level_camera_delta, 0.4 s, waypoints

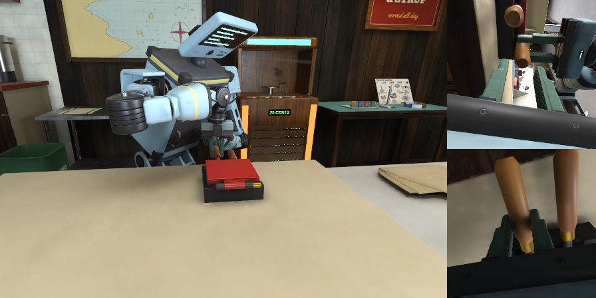R -23 310 867, -1 100 -1, 99 1 11, 24. L -33 313 969, 11 0 -99, -18 -98 -2, 35. Base. Camera 373, 0 32 95, 100 0 0

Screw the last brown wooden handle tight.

R500499500500500500477 L508499429500500500501 B500500500
